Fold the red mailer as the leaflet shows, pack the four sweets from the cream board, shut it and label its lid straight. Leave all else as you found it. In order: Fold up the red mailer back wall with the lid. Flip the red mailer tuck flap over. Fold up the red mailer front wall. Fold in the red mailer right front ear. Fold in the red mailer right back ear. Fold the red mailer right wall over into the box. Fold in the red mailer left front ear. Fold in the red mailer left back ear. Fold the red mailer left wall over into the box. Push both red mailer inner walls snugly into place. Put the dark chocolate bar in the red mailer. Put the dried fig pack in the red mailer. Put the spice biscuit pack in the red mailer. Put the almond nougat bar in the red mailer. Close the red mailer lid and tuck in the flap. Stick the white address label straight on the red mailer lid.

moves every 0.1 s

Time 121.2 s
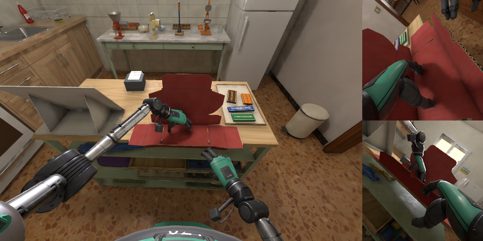C547 R524636314478578559472437573073t515503625i524591626m507591625r490540566l479539559e571594192 L497639362498599515401500488080t515501625i524406626m507406625r490459566l478461560e431584284 E502545

R463514509510504504500 L499504502
R486506510 L501505500
R497502506 L501505500
Li499501500
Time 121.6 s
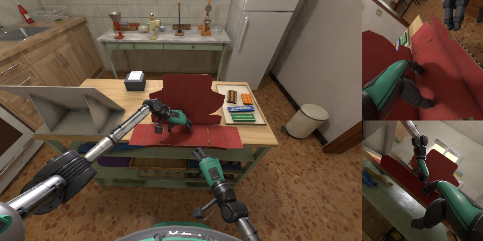C547 R518639318478574563475433570075t515501625i524592626m507592625r490540566l479539559e565598195 L498639363499599517401502488080t515501625i524406626m507406625r490459566l478461560e431585283 E502545

hold
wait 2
Lt501500499
R500500500
hold
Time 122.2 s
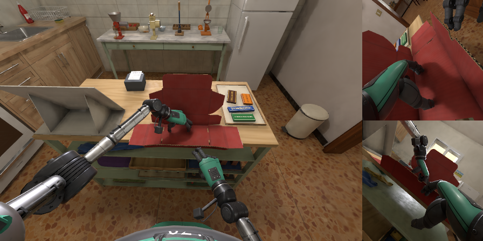C547 R518639318478574563475433570075t515501625i524592626m507592625r490540566l479539559e565597195 L498639363500599517401502488079t515501624i524406625m507406625r490459566l478461560e431585284 E502545

Li499499500
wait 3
L500508500t500500501
L500510500
R500500501 L499513500
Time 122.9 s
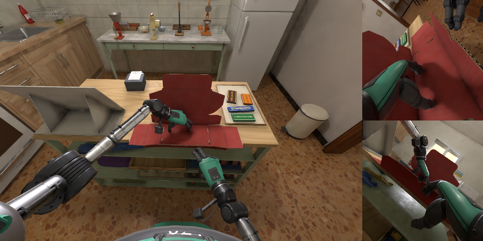C547 R518638318478574563475433570075t515501625i524592626m507592625r490540566l479539559e565598196 L498639363500598518401502488080t515501625i523407625m507406625r490459566l478461560e431585284 E502545

hold
L498514501t500499500
Li500498500
hold
L498514500t500498500i500497499
hold
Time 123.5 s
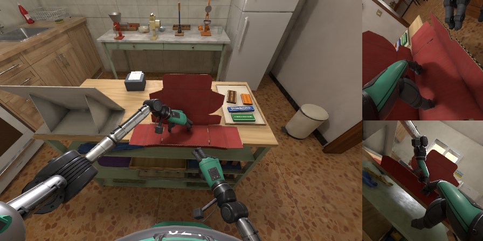C547 R518638318478574563475433570075t515501625i524592626m507592625r490540566l479539559e565598196 L498639363500598518401502488080t515502624i523407625m507406625r490459566l478461560e432585284 E502545

R500500504
R501498510 L498515500i501497500
R502495517498500500500 L498516500
R502492520496500499500 Lt500497501
